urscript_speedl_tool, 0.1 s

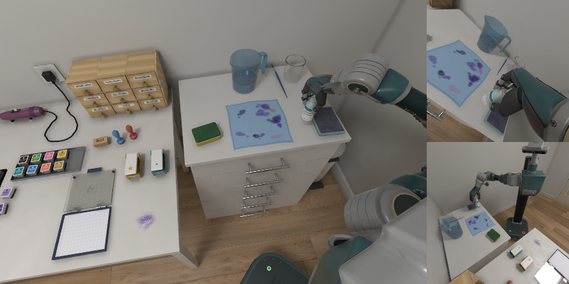R 282 542 508, 0 100 0, -26 0 96, 29, tips 15 22 124, 22 65 125, 3 68 125, -12 61 122, -28 63 110. Camera 1473, -5 82 57, 100 6 0

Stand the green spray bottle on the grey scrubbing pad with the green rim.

speedl(in_tool([-0.233, 0.006, 0.020, 0.00, 0.01, 0.15]), a=5)
rq_move(215)
set_thumb([0.000, 0.000, 0.000])
set_index([0.000, 0.000, 0.000])
set_middle([0.000, 0.000, 0.000])
set_ring([0.000, 0.000, 0.000])
set_little([0.000, 0.000, 0.000])
